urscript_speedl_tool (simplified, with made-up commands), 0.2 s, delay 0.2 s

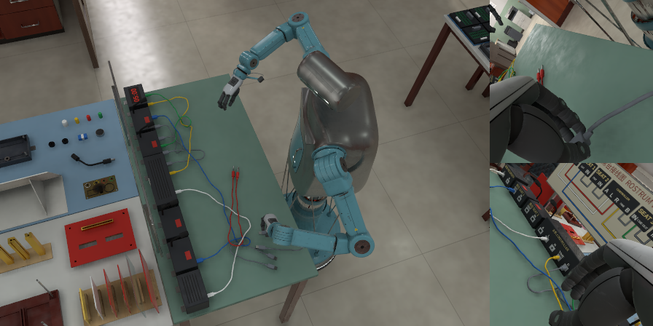R -7 1611 1346, -19 96 -23, -62 -30 -73, 27, tips 16 26 124, 21 68 125, 4 68 125. L 167 1744 796, -18 98 -2, 20 2 -98, 11, tips 15 -32 124, 22 -57 126, 4 -59 125. Base. Camera 1795, 4 84 54, 100 -4 0

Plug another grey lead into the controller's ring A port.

right: speedl(in_tool([0.000, 0.000, 0.000, 0.00, 0.00, 0.00]), a=5)
right: rq_move(182)
right: set_thumb([0.000, 0.000, 0.000])
right: set_index([0.000, 0.000, 0.000])
right: set_middle([0.000, 0.000, 0.000])
left: speedl(in_tool([-0.024, -0.268, 0.002, -0.04, -0.02, -0.26]), a=5)
left: rq_move(255)
left: set_thumb([0.004, -0.015, -0.006])
left: set_index([0.001, 0.006, -0.007])
left: set_middle([0.000, 0.000, 0.000])
set_base([0.000, 0.000, 0.00])
